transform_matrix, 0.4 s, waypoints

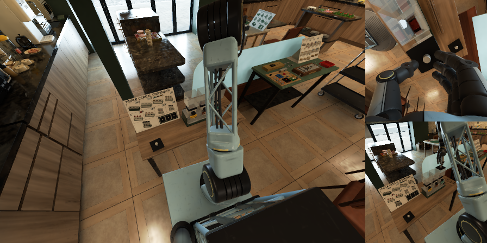R 701 -331 378, 0 0 -100, 90 -43 0, 37, tips 0 -31 176, 30 28 178, 0 29 178, -30 28 178. Base. Camera 10 181 937, 57 -18 -80, -30 -96 0
matrix: 0.428 0.904 -0.002 0.701 0.904 -0.428 -0.004 -0.331 -0.004 0.000 -1.000 0.378; gripper: 0.037; thumb: 0.000 -0.031 0.176; index: 0.030 0.028 0.178; middle: 0.000 0.029 0.178; ring: -0.030 0.028 0.178
base: 0.000 0.000 0.000

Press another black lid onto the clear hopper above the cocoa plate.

matrix: 0.428 0.904 -0.003 0.701 0.904 -0.428 -0.003 -0.331 -0.004 -0.001 -1.000 0.381; thumb: 0.000 -0.032 0.176; middle: 0.000 0.030 0.178
